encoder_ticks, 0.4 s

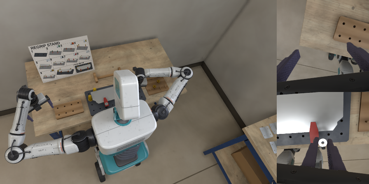R joints 116 60 -106 134 -76 87 -93, 319 -222 106, 0 -1 -100, -25 -97 1, 23. L joints 61 81 -35 113 96 -116 52, 354 422 169, 1 0 -100, 35 -94 0, 128. Torso joints 354. Base. Camera -234 197 1328, 39 -32 -87, -40 -90 15
3364,2725,845,3571,1181,3034,985,23,2741,2965,1650,3330,3141,732,2639,128,354,0,0,2048

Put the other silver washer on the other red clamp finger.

3348,2665,822,3577,1156,2981,1042,19,2739,2967,1650,3331,3142,736,2638,128,355,0,0,2048
